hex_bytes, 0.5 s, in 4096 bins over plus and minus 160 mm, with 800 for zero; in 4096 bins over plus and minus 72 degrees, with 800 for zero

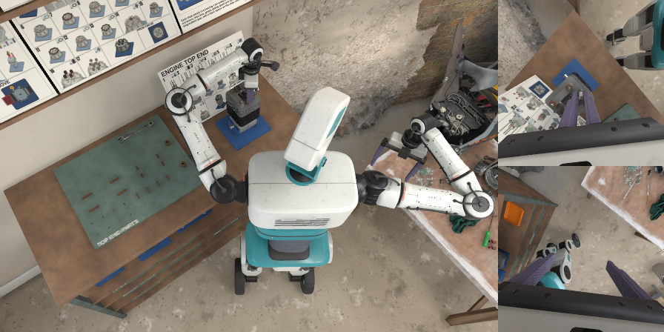R 569 1286 634, -10 98 -18, 87 0 -49, 128. L 26 1197 906, 0 100 1, 1 1 -100, 14. Base. Camera 1465, 2 89 45, 100 -2 0

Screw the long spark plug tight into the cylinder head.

8008008008008008000008057FE8038008031BDE40800800800
